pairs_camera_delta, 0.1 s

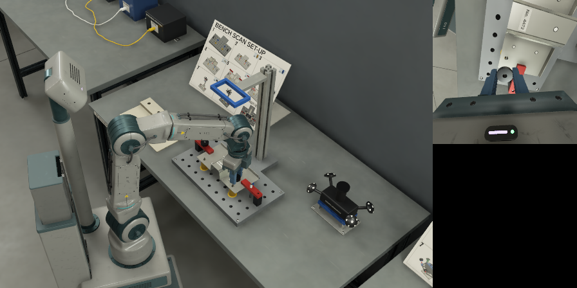R 66 111 1849, -2 71 71, 54 -59 60, 28. Base. Camera 1504, 2 -71 -70

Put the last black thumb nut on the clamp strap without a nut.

position x=+40 y=+4 z=-1 rotation rx=+0.1 ry=-6.0 rz=-6.0 grip=-10 | base forward=+0 left=+0 turn_left=+0.0
